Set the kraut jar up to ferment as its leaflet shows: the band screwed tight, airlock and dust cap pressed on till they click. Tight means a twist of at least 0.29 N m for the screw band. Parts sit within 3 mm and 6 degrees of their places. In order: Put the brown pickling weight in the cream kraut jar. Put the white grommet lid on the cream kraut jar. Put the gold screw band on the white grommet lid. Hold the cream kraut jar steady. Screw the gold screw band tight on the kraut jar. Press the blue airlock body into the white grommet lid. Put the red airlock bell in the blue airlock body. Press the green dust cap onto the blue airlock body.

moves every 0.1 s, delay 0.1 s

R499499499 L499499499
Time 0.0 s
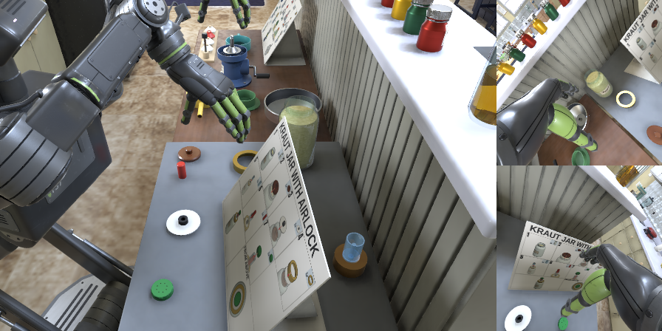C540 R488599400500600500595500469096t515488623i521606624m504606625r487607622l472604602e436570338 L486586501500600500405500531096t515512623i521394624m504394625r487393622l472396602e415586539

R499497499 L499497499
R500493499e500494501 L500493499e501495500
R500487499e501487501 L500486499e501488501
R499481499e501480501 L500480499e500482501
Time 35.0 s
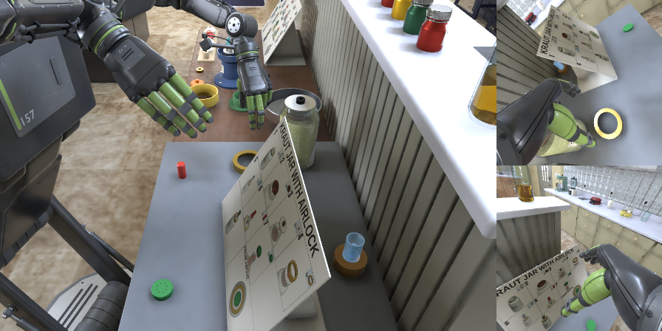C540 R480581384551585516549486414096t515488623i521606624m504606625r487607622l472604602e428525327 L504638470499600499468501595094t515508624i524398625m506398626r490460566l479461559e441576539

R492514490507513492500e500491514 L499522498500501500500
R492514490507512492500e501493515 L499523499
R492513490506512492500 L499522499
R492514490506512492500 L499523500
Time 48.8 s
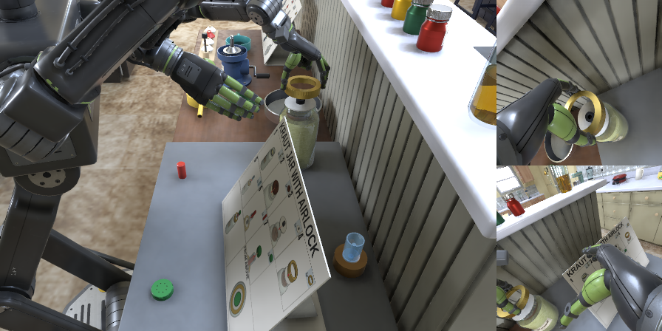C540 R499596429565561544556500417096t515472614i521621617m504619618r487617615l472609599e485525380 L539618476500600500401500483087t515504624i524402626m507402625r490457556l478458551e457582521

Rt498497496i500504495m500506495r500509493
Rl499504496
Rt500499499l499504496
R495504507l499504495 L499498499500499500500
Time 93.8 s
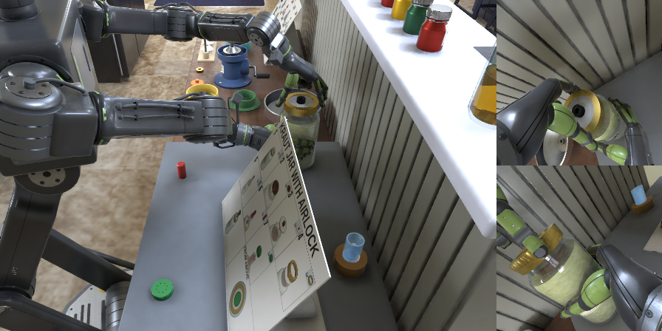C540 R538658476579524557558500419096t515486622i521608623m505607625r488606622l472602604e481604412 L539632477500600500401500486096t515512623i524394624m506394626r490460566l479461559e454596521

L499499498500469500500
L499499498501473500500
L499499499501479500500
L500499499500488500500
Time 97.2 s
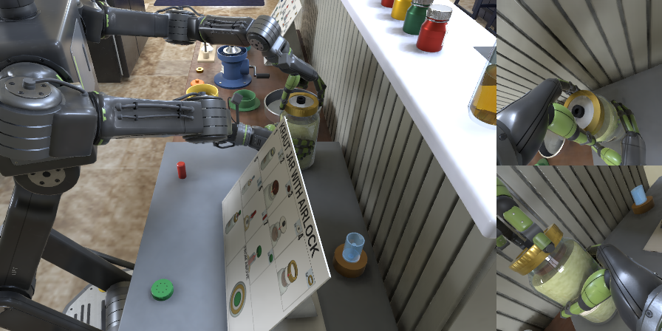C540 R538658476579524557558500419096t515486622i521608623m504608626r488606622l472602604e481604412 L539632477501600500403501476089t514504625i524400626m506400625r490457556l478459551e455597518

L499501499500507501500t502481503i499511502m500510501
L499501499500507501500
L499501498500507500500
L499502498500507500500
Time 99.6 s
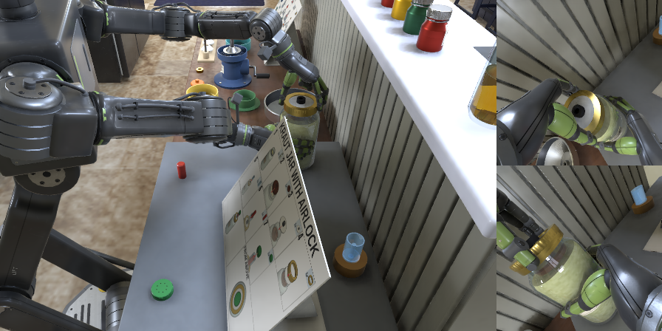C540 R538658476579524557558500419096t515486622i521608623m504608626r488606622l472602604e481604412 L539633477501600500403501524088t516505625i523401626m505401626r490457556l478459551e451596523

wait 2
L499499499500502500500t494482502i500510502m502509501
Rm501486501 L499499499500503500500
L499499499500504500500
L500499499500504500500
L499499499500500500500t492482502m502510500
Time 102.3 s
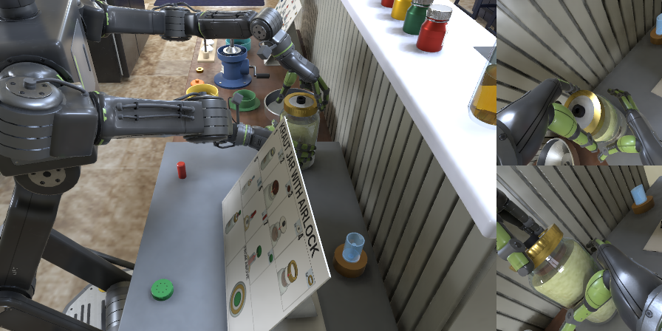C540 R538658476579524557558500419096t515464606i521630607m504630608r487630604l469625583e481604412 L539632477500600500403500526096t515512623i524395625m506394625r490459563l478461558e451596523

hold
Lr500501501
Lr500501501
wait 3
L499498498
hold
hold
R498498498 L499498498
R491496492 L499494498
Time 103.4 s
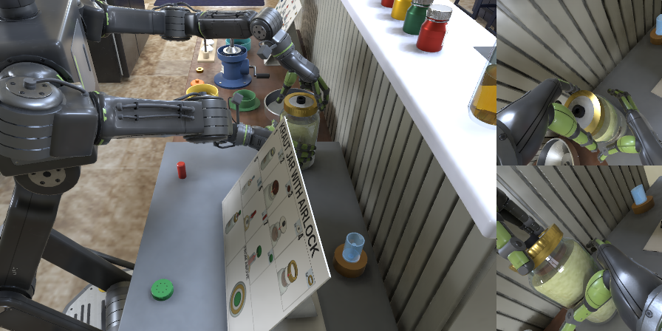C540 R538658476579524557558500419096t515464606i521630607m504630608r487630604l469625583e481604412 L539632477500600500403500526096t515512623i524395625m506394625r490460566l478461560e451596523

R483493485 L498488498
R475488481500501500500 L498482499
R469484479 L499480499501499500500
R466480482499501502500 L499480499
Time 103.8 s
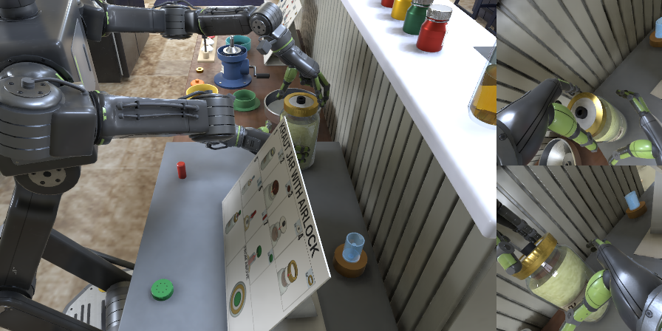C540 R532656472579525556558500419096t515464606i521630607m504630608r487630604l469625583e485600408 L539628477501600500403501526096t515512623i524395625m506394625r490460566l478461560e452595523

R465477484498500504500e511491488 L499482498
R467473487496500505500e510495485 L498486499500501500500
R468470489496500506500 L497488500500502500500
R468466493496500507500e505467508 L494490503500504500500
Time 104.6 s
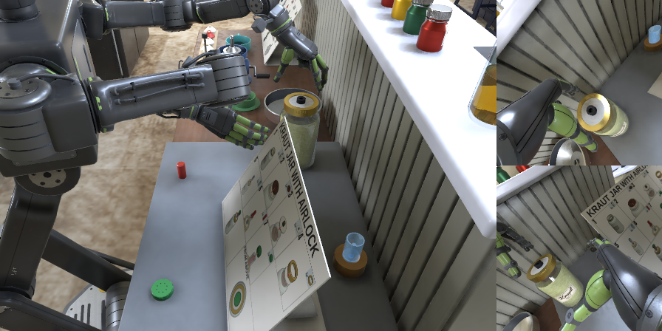C540 R504633462573544552558501419096t515464606i521630607m504630608r487630604l469625583e491577408 L536617480500600500405500532096t515512623i524395625m506394625r490460566l478461560e450590526

R488465487493500510500 L486495514500505500500
R496464483492499512500 L486494515500505500500
R503462481491499513500 L485493516500505500500
R508463480490499513500 L484496516500505501500
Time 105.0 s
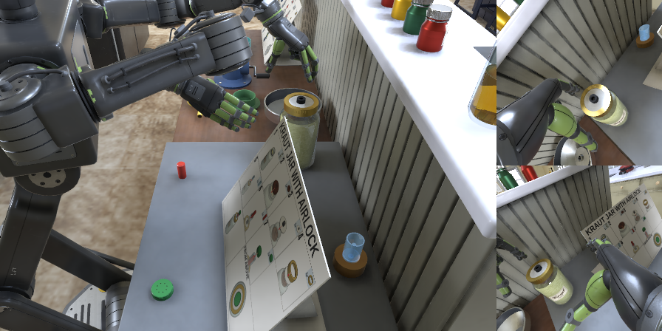C540 R498621458567557548558500418096t515464606i521630607m504630608r487630604l469625583e492561404 L531615486501600500407501538096t515512623i524395625m506394625r490460566l478461560e445590532

R511464478490499513500e504461465 L484496515500505501500
R513467476490499513500e498455464 L485496514500505500500
R514472475491499513500e494456464 L486497513500506500500
R514479474491499513500e491463466 L485499512500506501500
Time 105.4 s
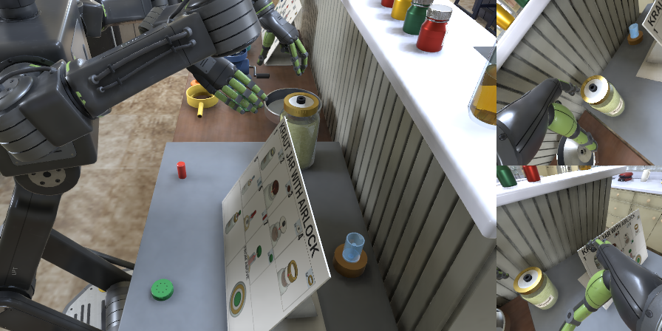C540 R502605448551577538559500419096t515464606i521630607m504630608r487630604l469625583e494544389 L524613494501600500411501546096t515512623i524395625m506394625r490460566l478461560e438589537

R515484474490499513500e494475469 L486499511500506500500
R517488473490499513500 L486500510500506500500
R520489471489499513500e499491471 L485498510500507500500
R520492470489498512500e493485475 L485499510500507501500
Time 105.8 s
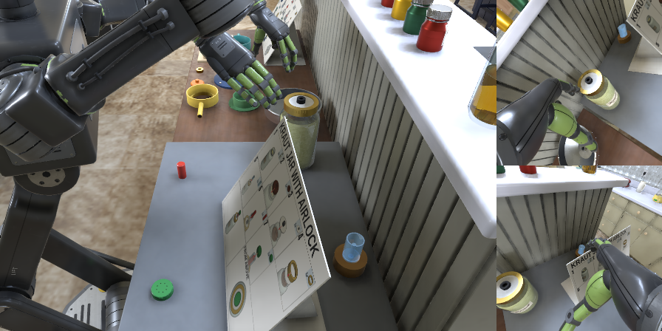C540 R508598437534590527561501420096t515464606i521630607m504630608r487630604l469625583e492533375 L518613499501600500416501554096t515512623i524395625m506394625r490460566l478461560e433589540

R520493470490498512500e493487477 L485498510500506500500
R523494469490499512500 L484499510500506500500
R526495468490499512500 L483499509500507500500
R525497471491498511500 L486499508500506500500
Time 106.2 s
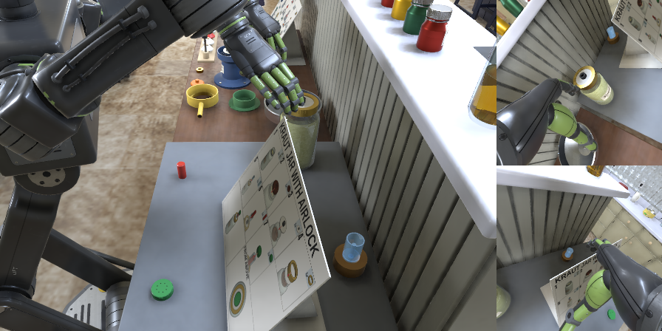C540 R517596424516598513562500422096t515464606i521630607m504630608r487630604l469625583e490529364 L512613504501600500421501562096t515512623i524395625m506394625r490460566l478461560e427589543

R522498475492499509500 L488499507500505500500
R516499481494499506500 L491499504
R509499487496499504500 L493499503500502501500
R504499493
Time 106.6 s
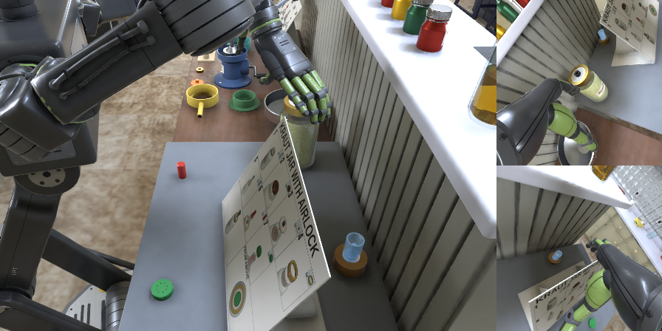C540 R526595413502600502564501423096t515464606i521630607m504630608r487630604l469625583e491532358 L507614508501600500426501567096t515512623i524395625m506394625r490460566l478461560e422589545

hold
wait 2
Rt500501501i500499501
Rt501505505i501494506m500497503r500491505l500499502
Rt503512511i502489511m501489510r500459511l502479517
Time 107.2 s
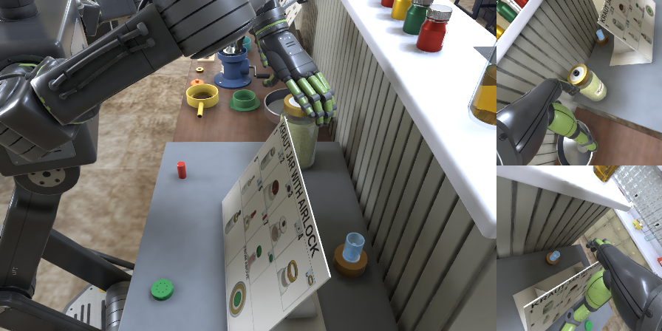C540 R527595412500600500564500423096t515464606i521629607m504630608r487630604l469625583e491532358 L506614508500600500427500568096t515512623i524395625m506394625r490460566l478461560e422589545

Rt498520514i502481514m502483513r501421489l505442519
Rt501518511i501482511m502482512r502426464l509421489
Rt502512506m501486508r504459457l507441460
Rt500505503i500495503l505476463
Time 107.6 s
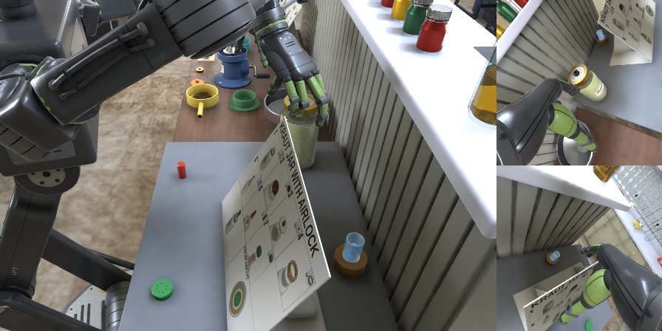C540 R527595412500600500564500423096t515482621i524611622m506614622r488551595l474563601e491532358 L506614508500600500427500568096t515512623i524395625m506394625r490460566l478461560e422589545

Rt499502501r501498491l501497481
hold
R503500496500500501500t500502501i500498501m500498500r500500498l500500496
R511502491499500502500r500500498
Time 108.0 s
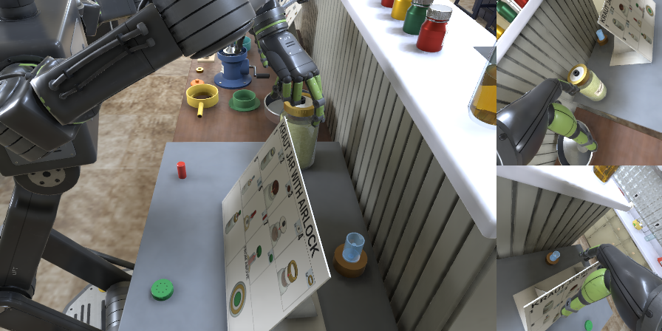C540 R527595412500600500564500423096t515488623i523605625m506606626r490540570l479539562e491532358 L506614508500600500427500568096t515512623i524395625m506394625r490460566l478461560e422589545

R519504486497500503500t500504501i500498501m500499500r500500497
R526506482496499504500t500509502i500496501m500497500r500500497l500500498
R528509479496498505500t500504501i500497501r500500498l501500500
R526513479496498505500t500510502i500495501m500493500r500500497l500500499
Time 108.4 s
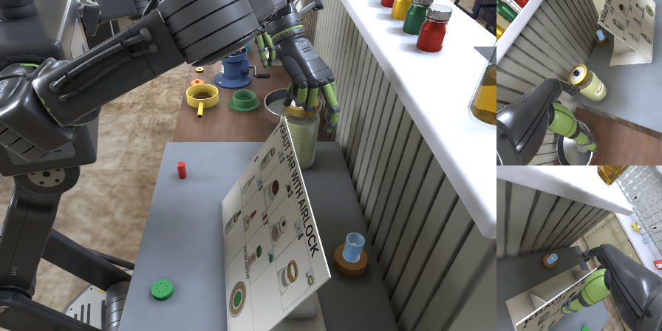C540 R534597407495600496565500424094t516493624i523601626m506604626r490540567l479539559e492535357 L506614508500600500427500568096t515512623i524395625m506394625r490460566l478461560e422589545

R521515481496499505500t499500500i501503499m501500500r499500500l500500501
R516515483496499504500t499506501i500501500m500497500r500500499l500501500
R512518483496499503500t500497499i500500499r500500501l500500501
R507523483497499502500t500502500i500498500m500497500
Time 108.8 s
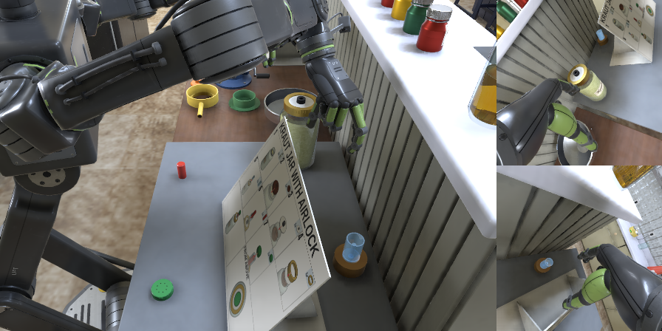C540 R544603399488599490566501425087t515498626i524600626m507600626r490540565l478539559e495540356 L506614508500600500427500568096t515512623i524395625m506394625r490460566l478461560e422589545

R505526483498500502500t500510501i500495501m500494500r500501498l500500498
R504530482498500502500t500499500i500501500m500499500r500500501l501500500e504513497
R504531483498500501500t500504500i500497500m500496500r500500499l501500499
R504532485498500501500t500495498i500500499m500499500r500500501l500500501
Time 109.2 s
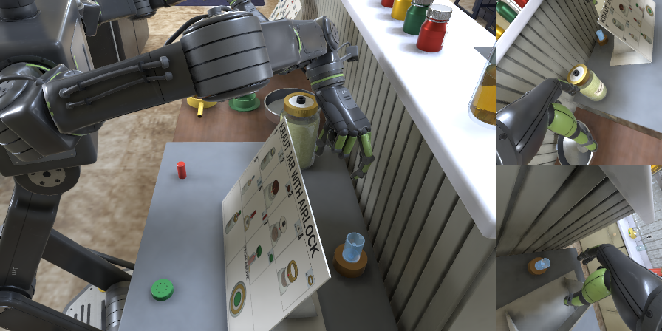C540 R547615391484598486567501426077t515504626i523596627m506595626r490541565l479539558e497545354 L506614508500600500427500568096t515512623i524395625m506394625r490460566l478461560e422589545

R506531489499500501500i500499499m500497500r500500501l500500501
R510532491500500501500t500498499i500499499m500499500
R511530494t500502500i500497500m500497500
R512528495t500503500i500496500
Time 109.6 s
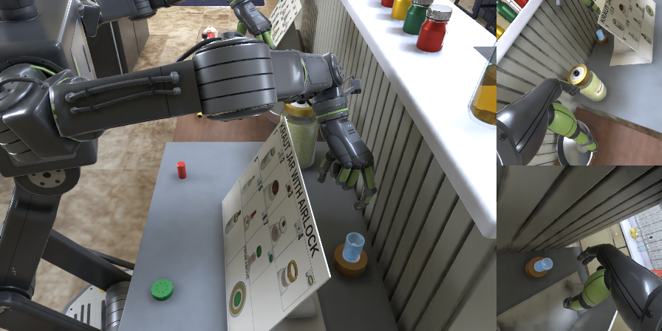C540 R550629386482597484567501426079t515500625i523595626m506593626r490540566l479539559e499553354 L506614508500600500427500568096t515512623i524395625m506394625r490460566l478461560e422589545

R512528495t500507501m500496500r500500499l500500499
R513528495t500503500i500497500m500498500r499500500l501500500
R513526494t500502500i500496500m500497500r500500501
R511523494r500500501l500500501e504524506
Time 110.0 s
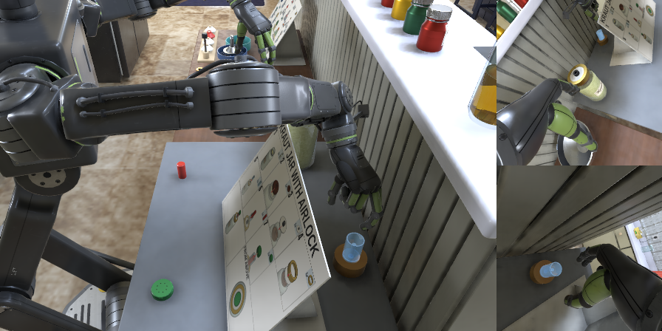C540 R556642385482597484567501425069t515506625i523591626m506589626r490540566l479539559e502561357 L506614508500600500427500568096t515512623i524395625m506394625r490460566l478461560e422589545

R508518495t500502500i500496500m500497500 Le501497500
R506512496
R503506497t500502500
Rt500504500i500498500m500497500r500500499l500500499
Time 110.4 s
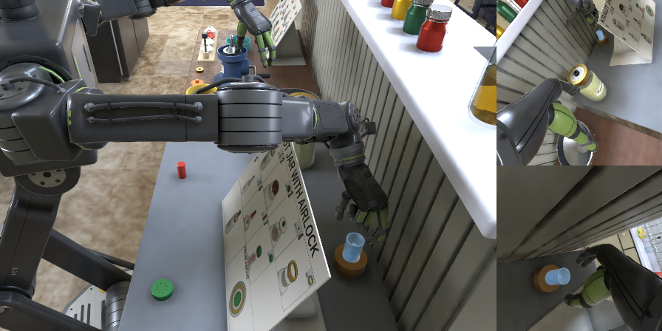C540 R560650383482597485567501425064t515507625i523586626m506586626r490540567l478539560e503568359 L506613508500600500427500568096t515512623i524395625m506394625r490460566l478461560e422588545

R499500499t500501500i501500500m500499500
Rt500504500i500497500m500497500 L499498499
Rt500499500i500501500m500501500l501500500
R500501499t500501500i500499500m500499500
R501504499t500499500i500501500m500501500
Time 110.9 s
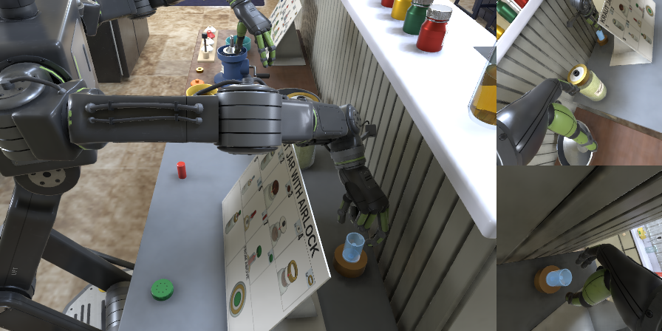C540 R560651383482597485567500426058t515510625i524584626m506584626r490540566l478539559e503569359 L506613508500600500427500568096t515512623i524395625m506394625r490460566l478461560e422588545

R501508499499500500500t500501500i500499500m500498500
R501511499t500506499i500497500m500496499r500500498l500500499
R500514499t500501500i500499500m500499500r500500501l500500501
R499515500t500506499i500496499m500497499r500500499l500500499
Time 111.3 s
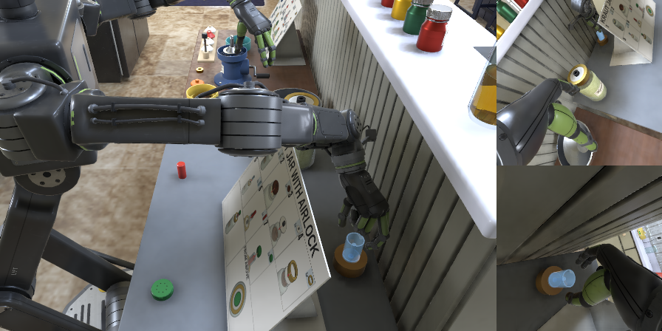C540 R561655383482597484567500425056t515512625i524583626m506582625r490540565l479539559e503572361 L506613508500600500427500568096t515512623i524395625m506394625r490460566l478461560e422588545

R498514500t500498500i500499500m500501500r500500501l500500501
R498512499
R499509499t500498500m500501500
R500506499
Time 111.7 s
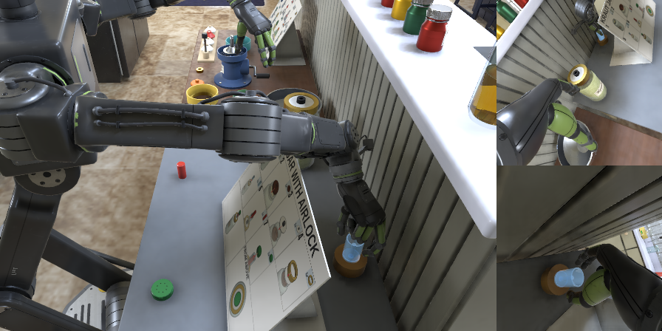C540 R561661383482597484567500425054t515513624i524581625m506582625r490540566l478539560e503576363 L506613508500600500427500568096t515512623i524395625m506394625r490460566l478461560e422588545

hold
R499500499
hold
hold
Rt500505500i500495500m500496501
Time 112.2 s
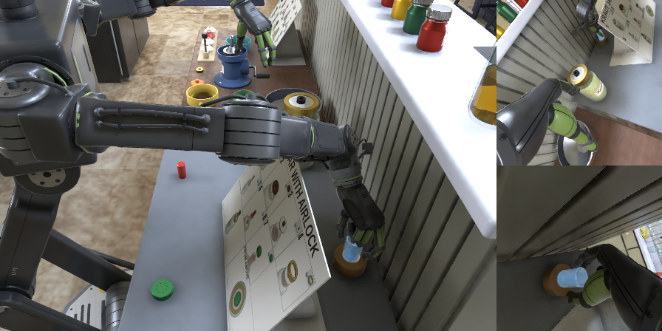C540 R561663383482597484567500426054t515513624i524581626m506582625r490540566l478539560e503577363 L506613508500600500427500568096t515512623i524395625m506394625r490460566l478461560e422588545

hold
Rt500505500i500495500m500495500
Rt500504500i500495500m500494500
Rt500504500i500494500m500495500
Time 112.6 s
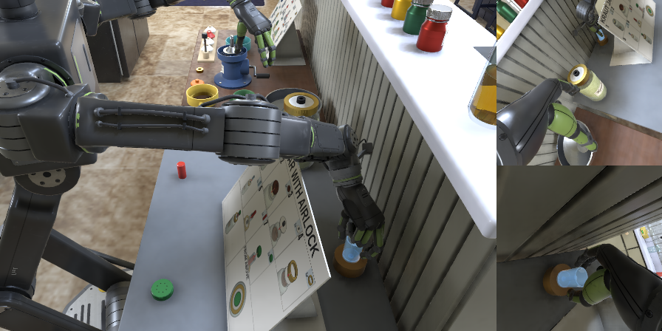C540 R561663383482597484567500426044t515518624i524576626m506577625r490540566l478539560e503577363 L506613508500600500427500568096t515512623i524395625m506394625r490460566l478461560e422588545

Rt500504500i500494500m500495500
Rt500504500i500494500m500495500
Rt500504500i500494500m500495500
Rt500499500i500499500m500495500
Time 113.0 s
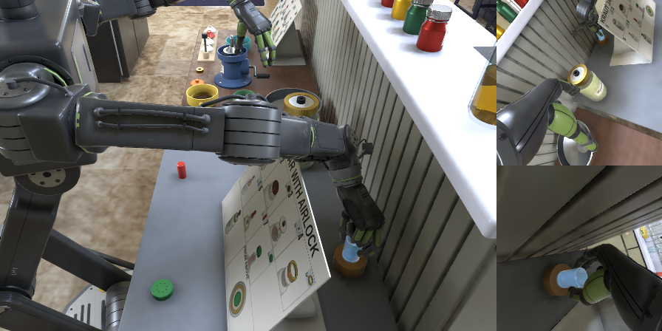C540 R561663383482597484567500425034t515521625i524570626m506570626r490540566l478539560e503577363 L506613508500600500427500568096t515512623i524395625m506394625r490460566l478461560e422588545

Rm500494500
Rt501512498i499493498m500496498r500500499l500500499
Rt501524495i499488497m500493497r500500497l501500497
Rt501524494m500493496
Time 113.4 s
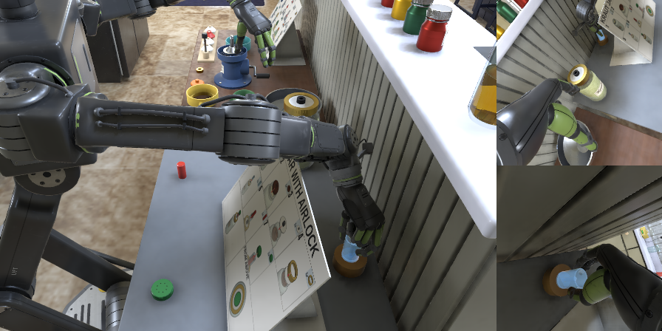C540 R561663383482597484567500425031t515521625i524568626m506567625r490540566l478539559e503577363 L506613508500600500427500568096t515512623i524395625m506394625r490460566l478461560e422588545

Ri498488497m500491497r500500497l501501497
R499497499r500500497l501501497
R499494499i498487497r500500497
R499491499r500500497l500500498
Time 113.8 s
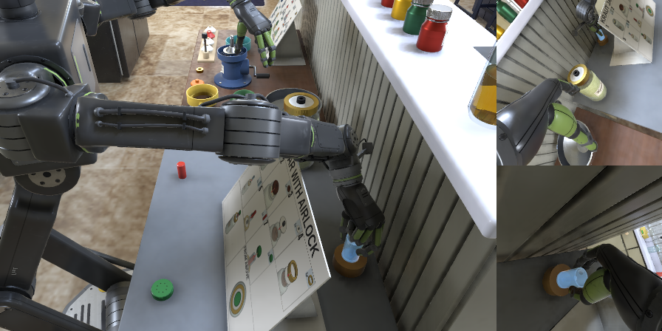C540 R561662383482597484567500425030t515523624i524568626m506567625r490540561l479540555e503577363 L506613508500600500427500568096t515512623i524395625m506394625r490460566l478461560e422588545

R499489499
R499487499r500501497l500500498
R499485499
R499484499
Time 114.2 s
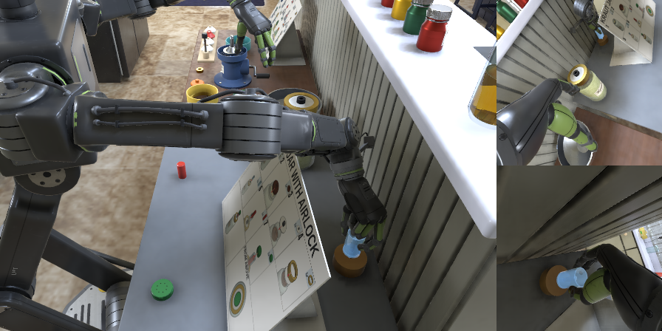C540 R561658383482597484567500426030t515523624i524568626m506567626r490541558l479540553e503574362 L506613508500600500427500568096t515512623i524395625m506394625r490460566l478461560e422588545

R499486499t503521494r500501499l500501499
hold
R499497498
Rr499501499l500501499
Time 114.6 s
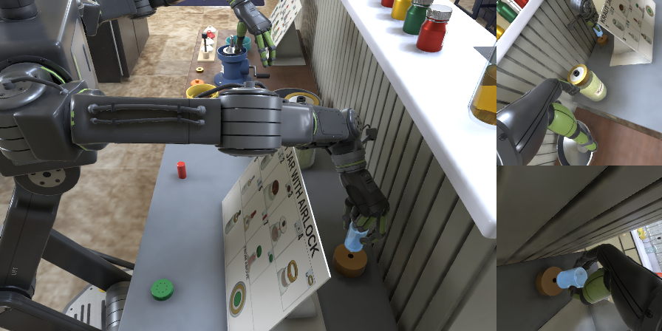C540 R561654383482597484567500426030t515523624i524568626m506567625r490542557l478541552e503571361 L506613508500600500427500568096t515512623i524395625m506394625r490460566l478461560e422588545

hold
R498497500 L498499498t500499501i500501500m500501500
R496490501 L495502495500502500500
R493481502 L491505491500503500500t500497501
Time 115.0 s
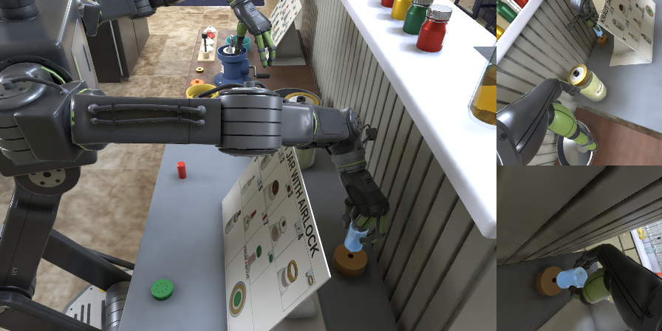C540 R561653383482597484567500426030t516523624i524568626m506567625r490542556l478542551e503571361 L506614508500600500427500568096t515511623i524398625m506395625r490460566l478461560e421588545

R488471504 L487507487501505499500t500494502i500499500m500502501l501500499
R484465505 L484510483501506499500t500497501m500504500l501500500
R484463506t502522494i498486496m499490496r500501500 L483511482500507500500t500494501m500503500
R485465507t502525493i498484495m499489495 L483511483500507501500t500499500i500501500m500503500
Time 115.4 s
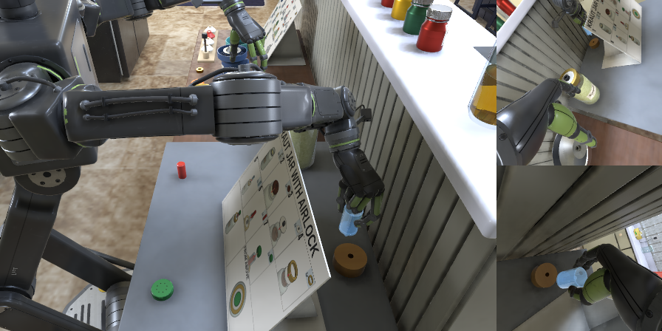C540 R556641385482597484567500426030t516523624i524568626m506567625r490542556l478542551e502563357 L501618502501600501432500574093t515507625i524399626m506398625r490460566l479461559e419590546

R486466508t503527492i498483495m500487495 L484511483500507500500t500498500i500501500
R487468509500500501500t503529491 L484512483500507500500t500491501i500504501m500505500r500500497l500500498
R487468511501499501500t502526492i498485495m500489496 L483511483500507500500t500501500i500499500m500501500r499500500l499500500
R488468515500498501500t502521495i498487497m499492497r500500499 L482510483500507500500t500495501i500503501m500503500r500500499l500500499
